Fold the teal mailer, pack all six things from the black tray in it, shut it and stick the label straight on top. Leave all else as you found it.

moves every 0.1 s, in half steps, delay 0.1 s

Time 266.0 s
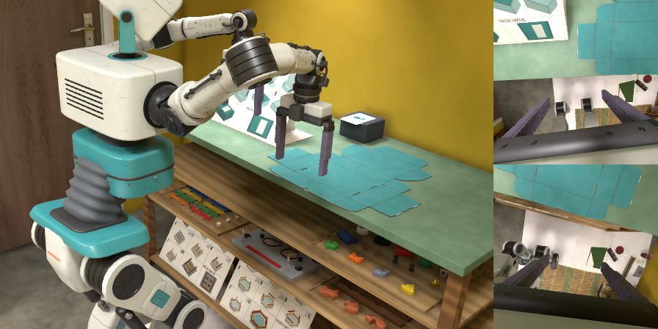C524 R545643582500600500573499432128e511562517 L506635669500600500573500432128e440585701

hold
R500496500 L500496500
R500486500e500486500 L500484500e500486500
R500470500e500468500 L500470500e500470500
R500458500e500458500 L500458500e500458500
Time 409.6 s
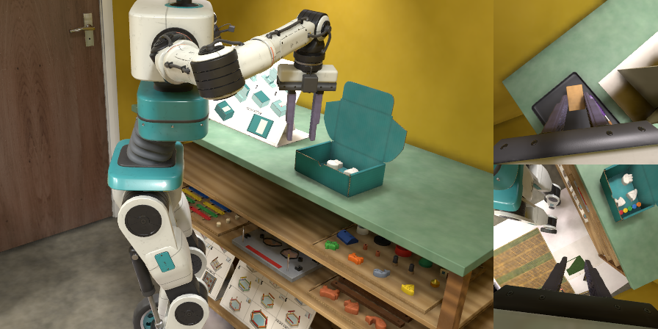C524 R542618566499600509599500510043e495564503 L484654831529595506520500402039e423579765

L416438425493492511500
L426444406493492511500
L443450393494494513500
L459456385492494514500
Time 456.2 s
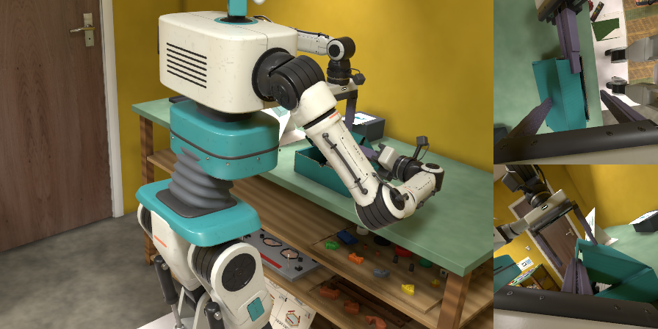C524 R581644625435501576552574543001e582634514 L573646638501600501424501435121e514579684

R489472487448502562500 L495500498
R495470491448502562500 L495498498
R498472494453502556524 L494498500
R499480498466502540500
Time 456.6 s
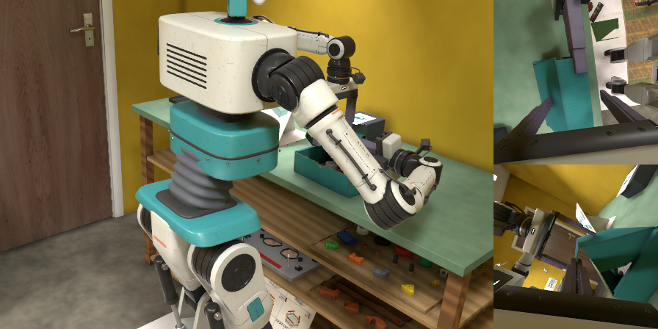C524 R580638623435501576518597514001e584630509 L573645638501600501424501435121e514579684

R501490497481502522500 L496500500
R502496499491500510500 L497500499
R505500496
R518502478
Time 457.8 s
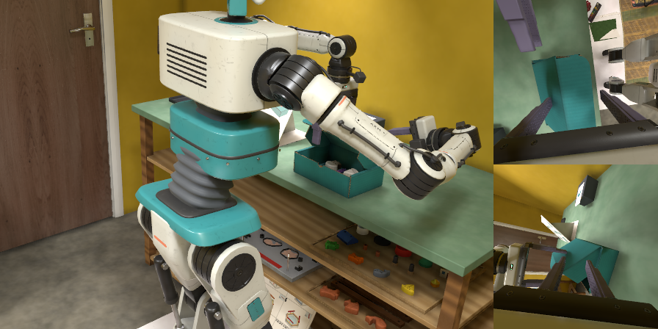C524 R608643628446542573534590474049e599616516 L573645638498600499424497435120e514579684

R537566604460510451500 L497498497488500513500
R521572603462510455500 L497498497490500512500
R504572597467508459500 L497498497490500512500
R470572580479504474500 L497500497490500512500
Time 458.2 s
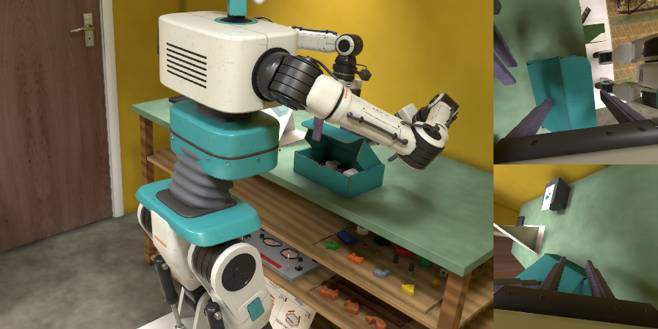C524 R615658650469575558558564449049e604609539 L572644638489599491425485436120e515580683

R441566559e481516548 L497500497489500511500
R437548532 L497498497491500510500
R449524513502502499500 L497498497493500509500
R469508503
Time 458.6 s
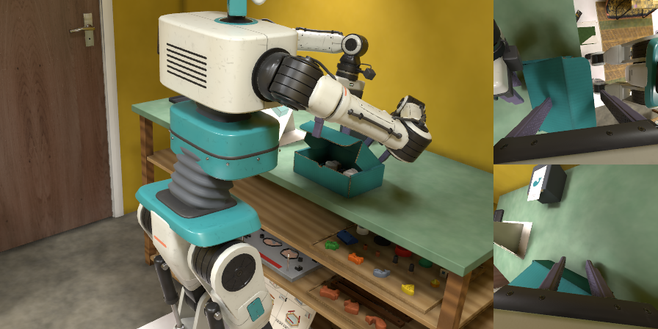C524 R605669661476581554562555444049e601611552 L571643637481597484426475437120e517581681

L499502498497500503500
hold
hold
hold
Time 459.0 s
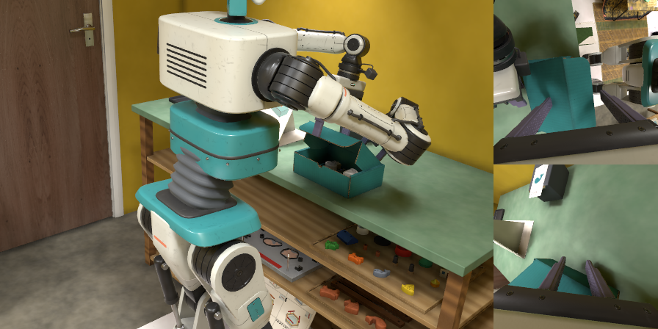C524 R602670661477580555562556444049e601612550 L571643637479596483427473437120e517581680

hold
L498504501500500500482
L500506504500500500466
L504508509
L509510512500500500460
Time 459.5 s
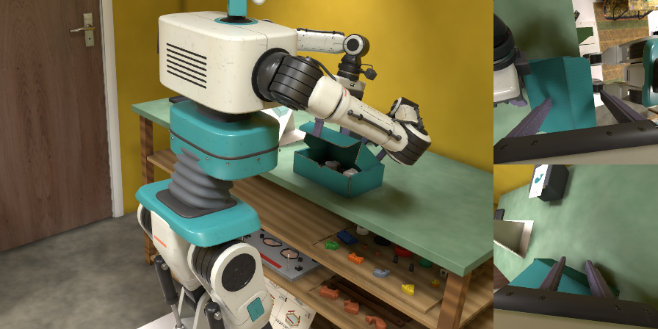C524 R602670661477580555562556444049e601612550 L572644638479596483427473438120e517582680

L510510509503500497460
L506508504506500493471
L503506503510500488500
L504508505511500485494
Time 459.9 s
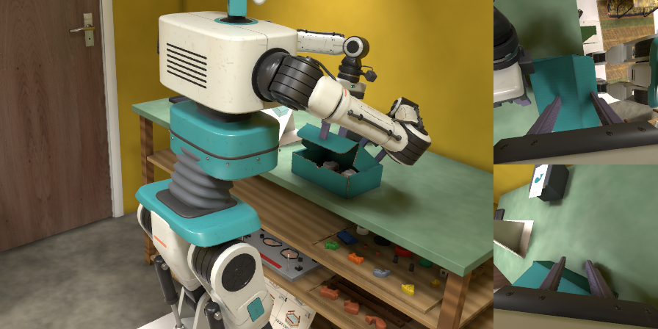C524 R602670661477580555562556444049e601612550 L573645639483598486426478437073e517582681

L504508505513500484500
L504508505515500484493
L504508505516500481500
L503508503516500481495
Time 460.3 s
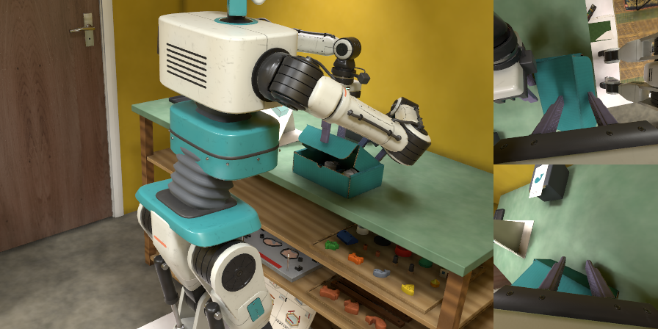C524 R602670661476580555562556444049e601612551 L574647640495600497424494435061e515581683

L504510505516500481500e489490511
L504510505516500481493e494488507
L504510505516500481500
L504510505513500482500
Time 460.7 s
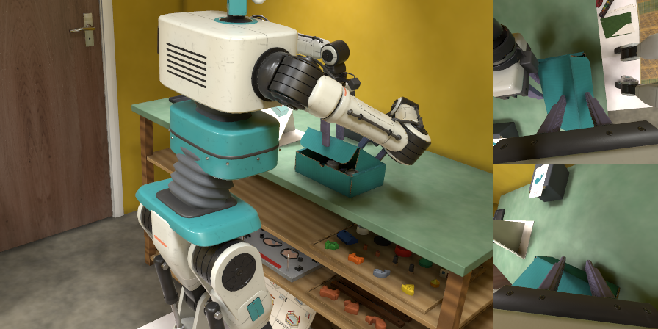C524 R602670661477580555562556445049e601612551 L574649640512599511425516436049e512579686

L506508504511500485500
L506506504509500490500
L505504502
hold
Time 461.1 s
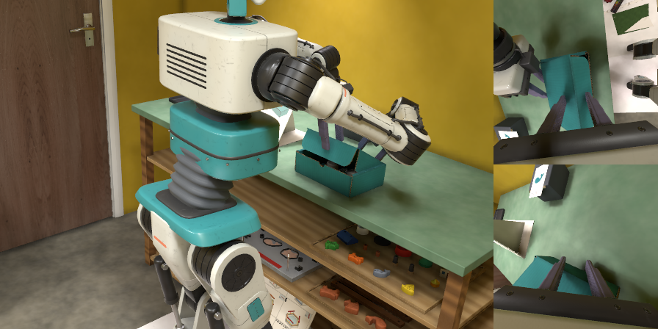C524 R602670661476580555562556445049e601612551 L575650640519597516426525438049e512579686

L503502503
hold
L503504503503500497500
L505514507509500490500
L505524509515500484500
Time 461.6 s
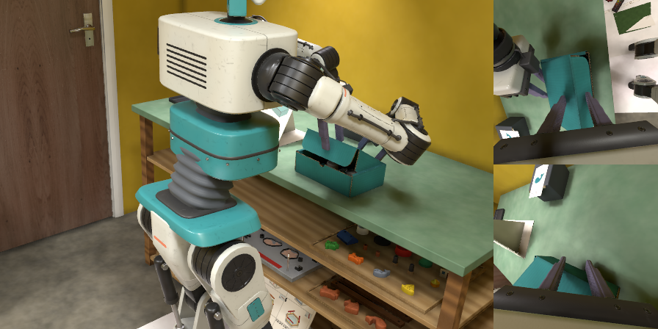C524 R602670661476580555562556445049e601612551 L575650641521596517426527438049e512579686

L502528506516500481500
L498528501516500481500
L497528499515500482500
L496526500509500490511
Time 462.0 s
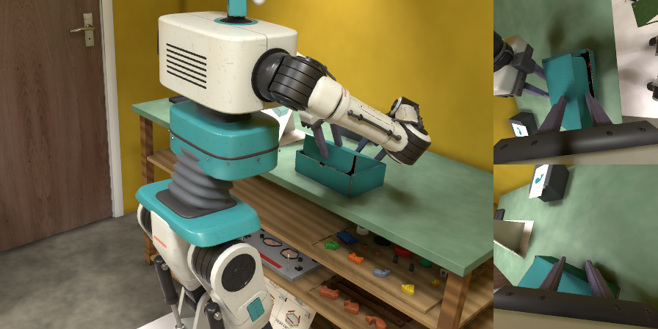C524 R602670661477580555562556444049e601612551 L574656640534590528431544442049e513581685

L490524497483500523500
R504498499 L485520493457498557500
R531474486 L489514493452498559500
R562444471500502500500 L495512491459500545500
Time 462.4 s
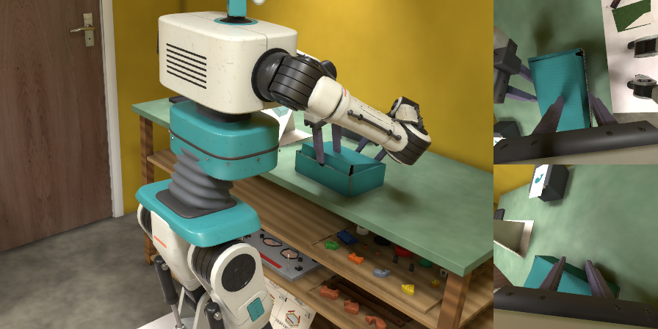C524 R603669660476581554562556444049e601612551 L572660640512598512425517437060e512584685

R567428456 L498514494470500533500
R552432451 L499516496479500523500
R530458467 L499510498488500513500
R511486489
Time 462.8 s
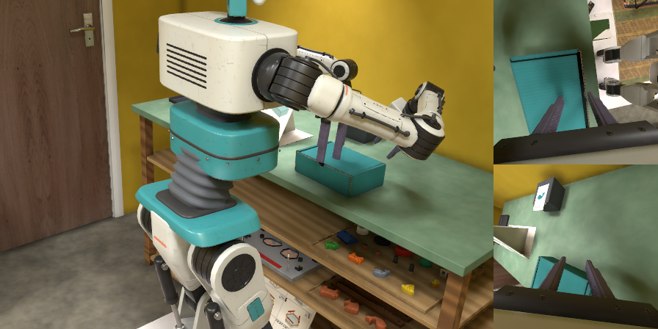C524 R616654651477580555561556444049e606605543 L572662639490599492424487436060e514588683

R500500500
hold
R500496500500498500472 L499500498
R499476496497486493500 L500476500500502500500
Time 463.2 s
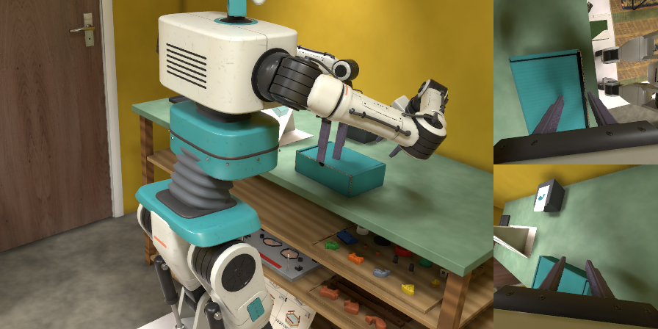C524 R616654651477580555561556444049e606605543 L572662639490599492424487436060e514588683

R496450489494470485500 L499446503499502498524e495468510
R489432470494454479500 L490418512500500496500e481450524
R485430448493444475500 L474404529500500494500
R483436425490440474500 L456412548500502494500
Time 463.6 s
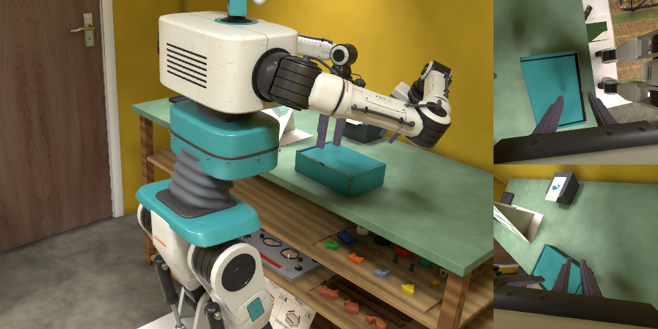C524 R615643646474585545580545461021e608599545 L570649641493599492423489437061e513582685

R479444410489438472500e515454467 L444426566500502494500
R476448402489438472500 L436436573500500494500
R475450400490440474500 L430442575500500496500
R475452400490440474500 L428444576500502496500
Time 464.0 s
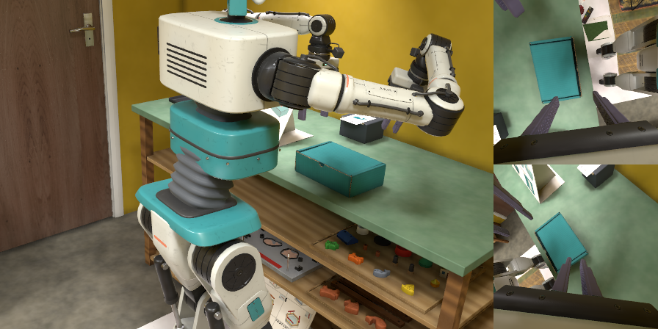C524 R610630626477593528597524501021e611589538 L558632655499600492423494437084e497574697

R477452398490438474500 L429444578502502495500
R477450400488438474500e503460456 L431442577500500496500
R478450406488442474500e501446451 L436444573500500496500e408476515
R480460424490454480500e500444453 L449456558501502497500e428480508
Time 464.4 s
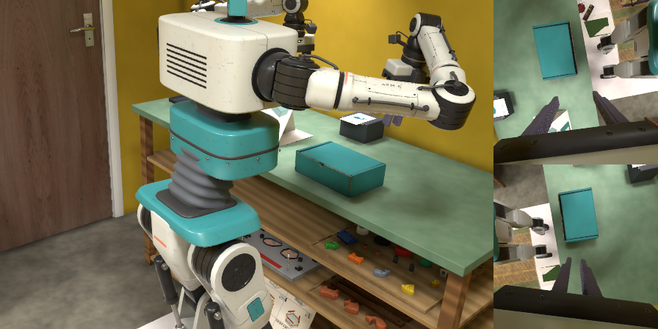C524 R605620604488598513590505543021e612582527 L543620672504600493422498437084e475571704

R487472443493466486500e495458463 L467470538501502497500e456494503
R494488468495482493500e497480480 L484486521
hold
hold
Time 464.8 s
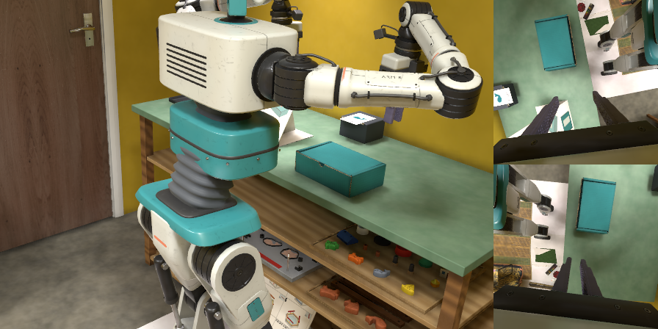C524 R603615594496600507579499561021e611573519 L536614679506600493421500438084e464568705

R500500500
B500500499
B500500489
B500500472
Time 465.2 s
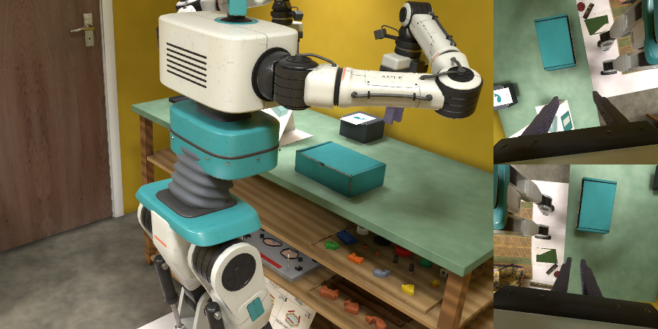C524 R603615594495600507580500561021e611573519 L537614679505600493421500439084e464568705

L503500497 B500500456
R501500497 B500500447
R501500497 B500500448
B500500459
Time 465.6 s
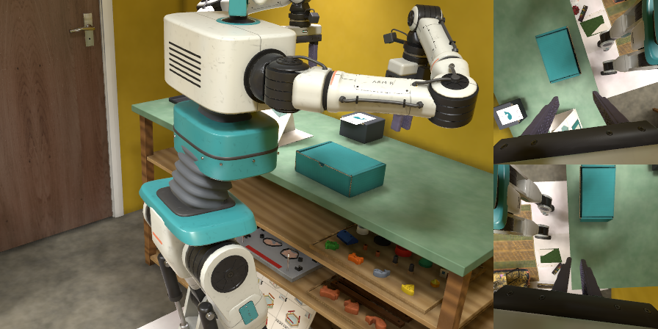C524 R605615575496600508588500547021e601573500 L553614670504600493413500451084e485568707

B500500476
R499500503 L499500503
R500500504500498500500
R499500503
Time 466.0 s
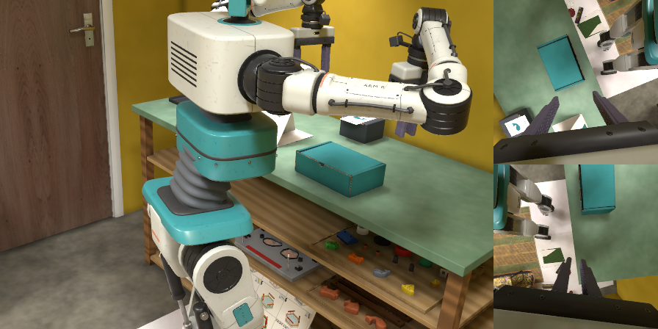C524 R605615570497600508590500544021e598573495 L557614667504600493411500455084e491568707

hold
hold
hold
L498500501
hold
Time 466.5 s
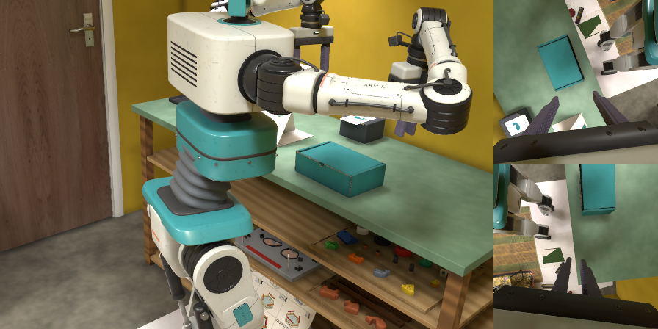C524 R604615571497600508590500544021e598573496 L557614667504600493411500455084e491568707

hold
hold
L517506523503498497500
L538512550506494493500
L558520576509490490500
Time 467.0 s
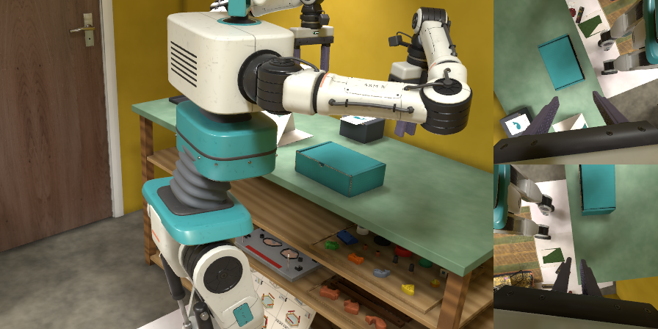C524 R604615571497600508590499544021e598573496 L558615669505600494411502455084e491568707

L573524592513488489500
L577524597514488486500
L577522597516488485500e519506495
L574522600516488485500e523504493
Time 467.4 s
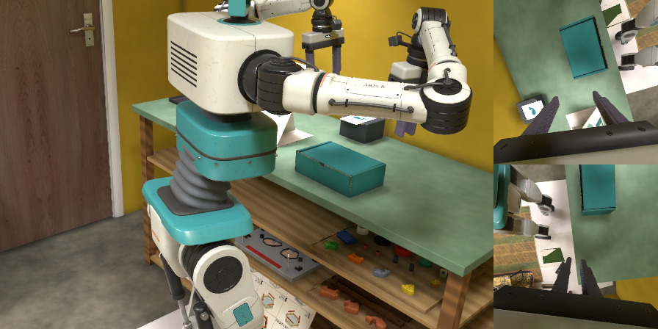C524 R605615571497600508590499544021e598573496 L573620688513599502415512448084e494571707

L574520600515488484500e525504493
L575522602515488484500e526504490
L575524602516488485500
L575524602516488485500
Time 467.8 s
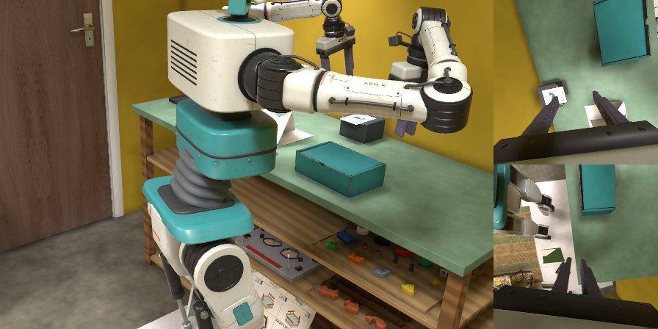C524 R604615571497600508590499544021e598573496 L590625712523596515423527442084e502572704

L571528597515488484500
L557556577512490487500
L540580551509494490500
L522580526
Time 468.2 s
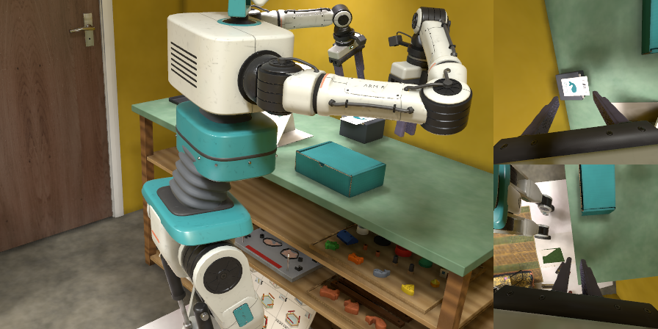C524 R604615571497600508590499544021e598573496 L603633729529593524430538439084e510576700

L510562509
L503534501
hold
hold
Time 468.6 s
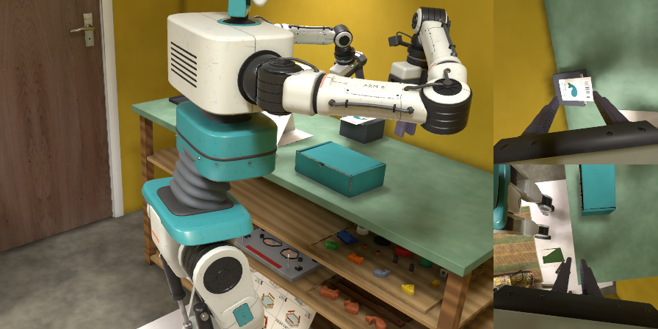C524 R604615571497600508590499544021e598573496 L606646733530591527431540440084e512582699

L503520501
L505540502
L505548502
L503544503500498500500e510512492
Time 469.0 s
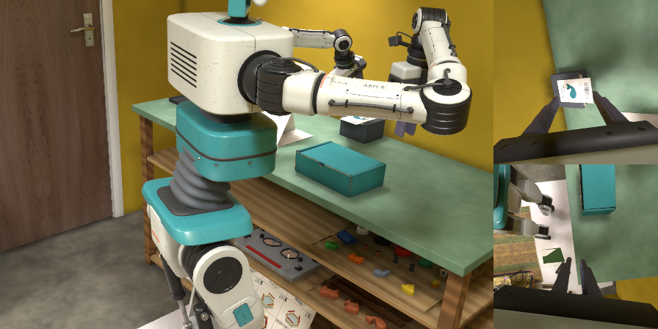C524 R604615571497600508590500544021e598573496 L606651733531591527431541440084e512584698

L500538504
L501530502
L503520501
L506510504
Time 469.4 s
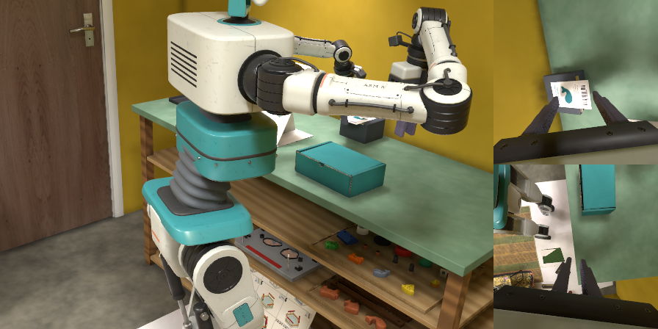C524 R604615571497600508590500544021e598573496 L607660734530591527432541439084e515588696

L510502509
L514500510
L511494507
L505486502
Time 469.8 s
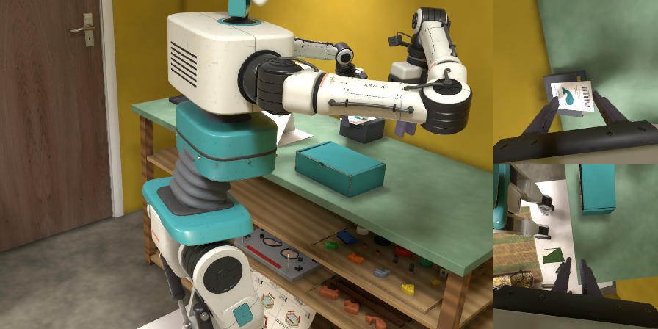C524 R604615571497600508590500544021e598573496 L608660735530591527432540439084e518588694

L503482503
L501484504
L503484503
L506482504
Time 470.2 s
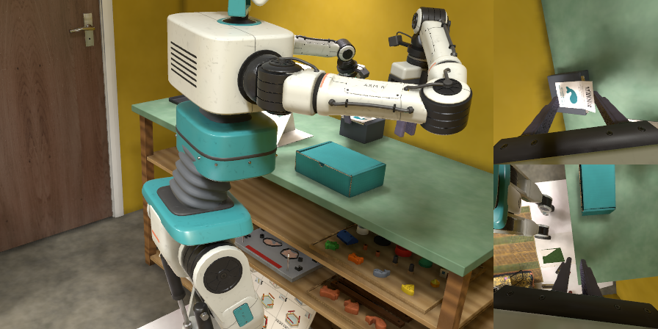C524 R604615571497600508590500544021e598573496 L609657736530591527432541439084e518587693

L509484507
L511488511
L513494512
L513496512
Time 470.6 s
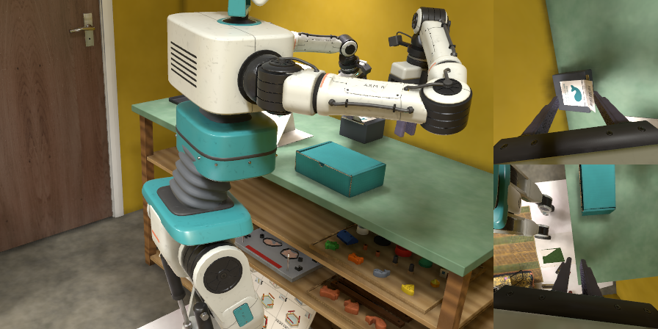C524 R605615571497600508590500544021e598573496 L611654738530591527432540439084e523585690

L512498508
L506500504502500499471
L497504497
L486508490500500500460
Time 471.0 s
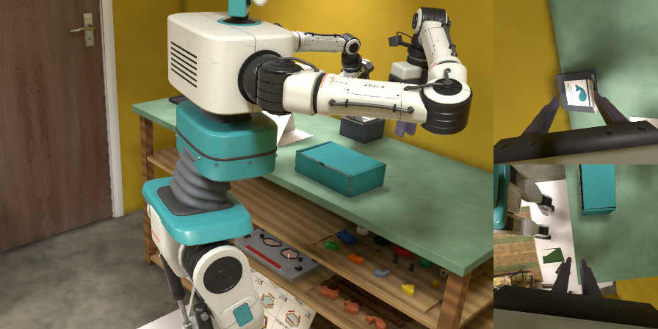C524 R605615571497600508590500544021e598573496 L613653739531591527432541439084e526585687

L480512486500500500460
L478512482500500500460
L480512482498500501460
L481510484498500501464
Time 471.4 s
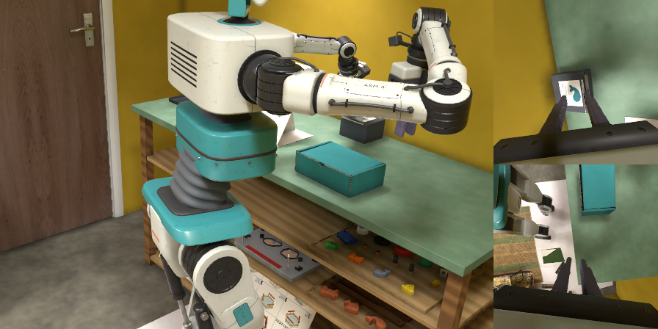C524 R604615571497600508590500544021e598573496 L610656736531591528432541439036e518586694

L484508487
L495506498
hold
hold
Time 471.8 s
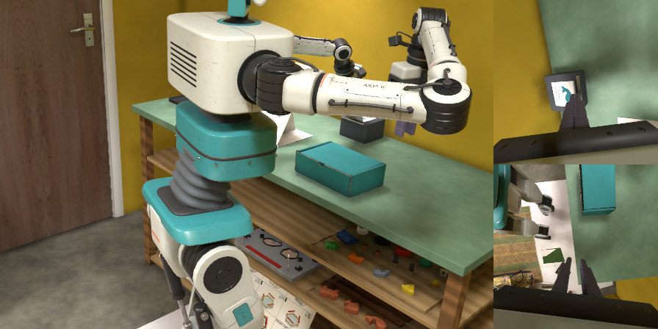C524 R605615571497600508590500544021e598573496 L606657734531591527432541439000e513587697

hold
hold
L500484500
L504462505
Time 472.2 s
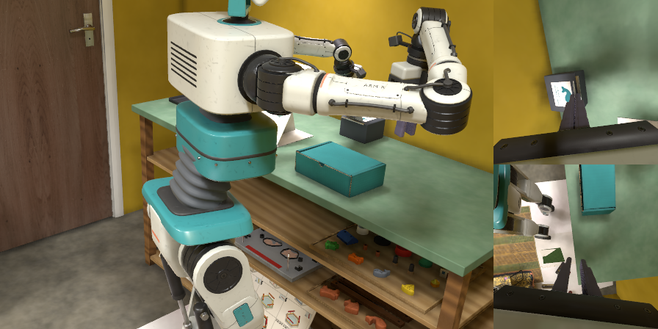C524 R604615571497600508590500544021e598573496 L606657734531591527432541439000e513587697

L510442509e511470496
L516432513e518460491
L522412519
L526396522
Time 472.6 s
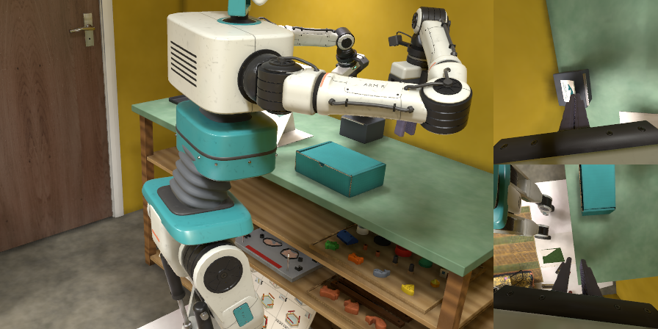C524 R604615571497600508590499544021e598573496 L608646735530591527432541439000e516581696

L523408515
L514436510
L508468505
L503490503
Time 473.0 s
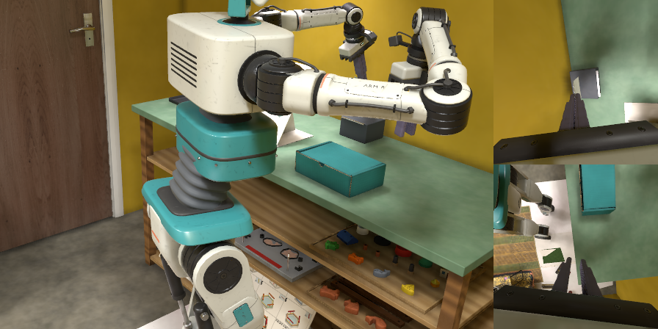C524 R604615571497600508590499544021e598573496 L613627739530592526432540439000e524572689

hold
L500500500
hold
hold
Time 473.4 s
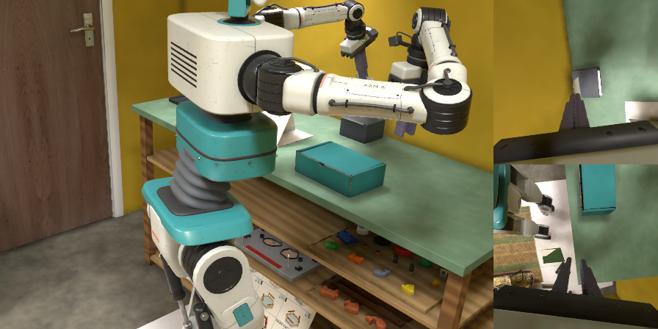C524 R604615571497600508590500544021e598573496 L613626739530591527432540439000e525571689

hold
hold
R511516528500496500500 L510490469503502497500
R524534559500490500500 L516480434505502496500
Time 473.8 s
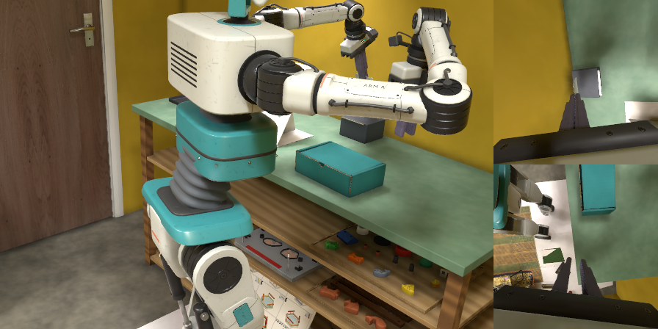C524 R605615571497600508590500544021e598573496 L613626739530591527432540439000e525572689

R533550584499486498500 L512478408504500494500
R540558596499484498500 L505478389506500493500e467488525
R544560605499484498500 L494486381505502492500
R548558610499482498500 L482498377505502492500
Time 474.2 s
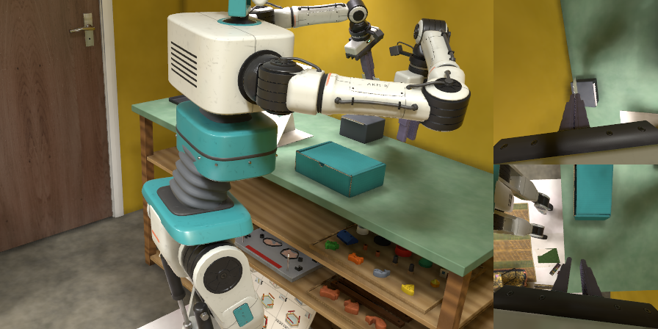C524 R611624587496600507585500553021e602577511 L615622720535589531433546442000e518571695

R540552596501484497500 L465512378506502493500
R529538572501490497500 L453520379506502493500
R517520539500494496500 L443524382505502492500
R507506514 L442528385506502493500e493510505
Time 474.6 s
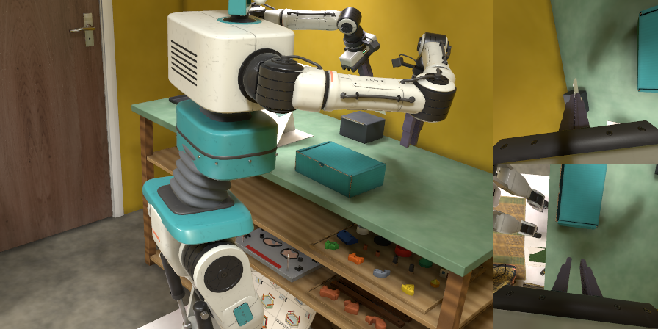C524 R620635607494600505579501562021e603580533 L609623694541584535436554445000e512572699

R503500503 L442530385506502493500e511504494
Re500496496 L442528381506502493500e529510481
L442526385504500494500e542514476
L447528394506500493500
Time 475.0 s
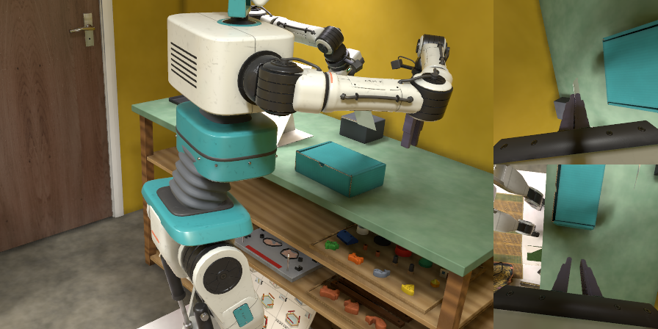C524 R621636609496600505578500563021e603580534 L596629668547579539439561450000e513574698

L463542429513500489500
R498500501 L478554463516500481500
R484504521 L473558474513502484500
R466510545 L460554466505502492500
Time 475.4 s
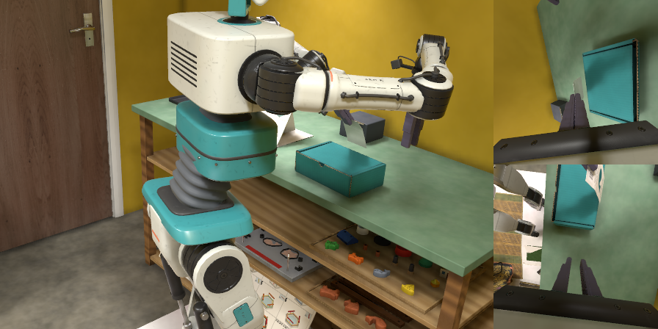C524 R620636609496600505578499563021e603579534 L587638652555570545446571455000e522581691

R447516569 L458556467
R432522587 L463562471
R428526598 L472560476e511536479
R427528596 L477556483
